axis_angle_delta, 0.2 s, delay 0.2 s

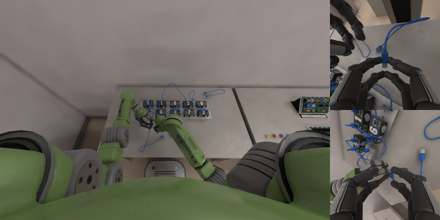R 385 65 155, 36 42 -84, -75 -41 -52, 27, tips 18 -21 147, 18 21 147, -18 21 147, -18 -22 147. L 403 111 82, -47 -52 -72, -28 86 -44, 8, tips 19 11 145, 18 -13 145, -18 -5 145, -18 4 145. Base. Head 0 60. Camera 99 0 842, 49 0 -87, 0 -100 0

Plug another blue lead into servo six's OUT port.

right position: -4.9 6.6 -3.8; rotation: -0.22 -0.83 0.52 16.9; thumb: 0.0 -0.1 0.0; index: 0.0 0.0 0.0; middle: 0.0 0.0 0.0; ring: 0.0 0.0 0.0
left position: -0.4 1.3 0.1; rotation: 0.17 0.76 0.63 11.6; gripper: 0.0; thumb: 0.0 -2.9 -1.8; index: 0.0 4.1 -2.8; middle: 0.0 3.7 -2.9; ring: 0.0 -3.7 -2.9
base: 0.0 0.0 0.0
head: -0.1 0.0
